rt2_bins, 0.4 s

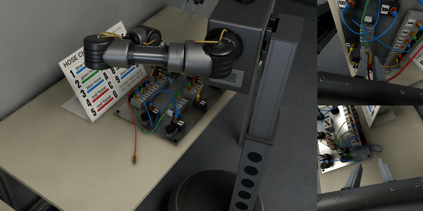R 384 -440 244, 20 54 -82, 94 -35 0, 40. L 301 31 195, -15 -40 -90, 94 -34 0, 13. Base. Camera -115 1291 1232, 26 -70 -67, -93 -36 1

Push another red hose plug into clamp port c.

0 128 128 128 128 128 128 161 119 124 70 118 132 107 254 128 128 128
